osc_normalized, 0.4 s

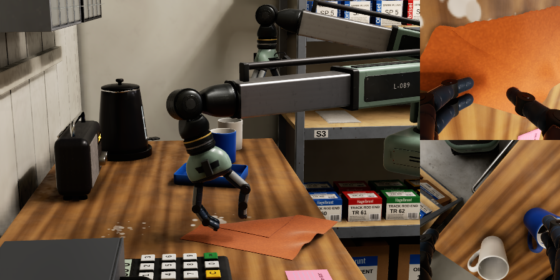R 618 126 1063, 0 0 -100, 0 100 0, 126, tips 0 -75 146, 12 74 147, -12 74 147. L 267 720 928, -27 -20 -94, -70 -63 34, 41, tips 0 30 146, 12 -28 146, -12 -29 147. Camera -524 1639 1365, 66 -72 -22, -74 -67 -1

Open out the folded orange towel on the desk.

[0.000, 0.000, 0.000, 0.000, 0.000, 0.000, -1.00, 0.000, 0.000, 0.000, 0.000, 0.000, 0.000, 0.000, 0.000, 0.000, -0.115, -0.021, -0.001, 0.002, -0.038, 0.446, 0.35, 0.000, 0.000, 0.000, 0.000, 0.000, 0.000, 0.000, 0.000, 0.000]
